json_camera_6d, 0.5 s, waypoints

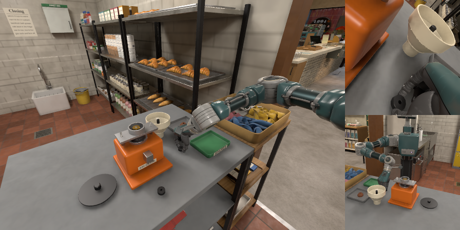R 38 142 678, 1 88 48, -60 -38 70, 10, tips 15 29 124, 16 64 126, 7 44 67, -9 40 59, -21 39 54. Base. Camera 467, -1 -88 -48
{"arm": {"position": [0.038, 0.142, 0.678], "rotation": [-0.799, 0.295, -0.524, -0.601, -0.378, 0.704], "gripper": 0.010, "thumb": [0.015, 0.029, 0.124], "index": [0.016, 0.064, 0.126], "middle": [0.007, 0.044, 0.067], "ring": [-0.009, 0.040, 0.059], "little": [-0.021, 0.039, 0.054]}, "base": [0.000, 0.000, 0.000]}

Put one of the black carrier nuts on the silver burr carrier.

{"arm": {"position": [0.028, 0.089, 0.647], "rotation": [-0.802, 0.292, -0.522, -0.598, -0.377, 0.707], "gripper": 0.000, "thumb": [0.017, 0.043, 0.120], "index": [0.017, 0.049, 0.121], "middle": [0.007, 0.045, 0.063], "ring": [-0.010, 0.042, 0.057], "little": [-0.021, 0.040, 0.051]}, "base": [0.000, 0.000, -0.001]}
